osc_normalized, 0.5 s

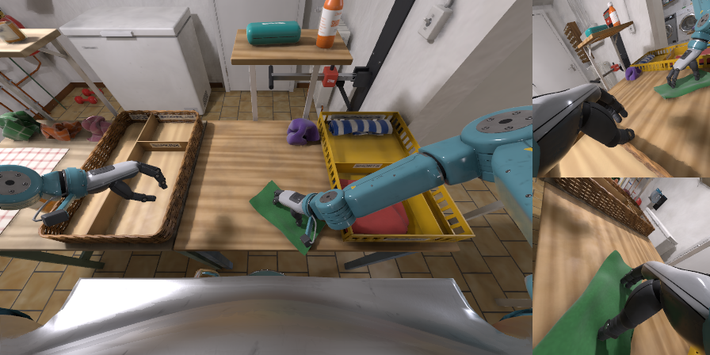R 349 -70 21, 1 1 -100, 74 67 1, 91, tips 14 -6 125, 21 100 125, 4 100 125. L 353 295 162, -2 -40 -92, -84 50 -20, 25, tips 15 -27 124, 21 -67 126, 4 -67 126. Base. Head 0 57. Camera 127 0 581, 54 0 -84, 0 -100 0

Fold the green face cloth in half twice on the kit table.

[-0.096, -0.043, 0.000, 0.002, -0.003, -0.289, -0.99, 0.000, -0.018, -0.006, 0.007, 0.019, 0.005, 0.001, 0.014, 0.006, 0.000, 0.000, 0.000, 0.000, 0.000, 0.000, 0.49, 0.000, 0.000, 0.000, 0.000, 0.000, 0.000, 0.000, 0.000, 0.000, 0.000, 0.000, 0.000, 0.000, 0.000]
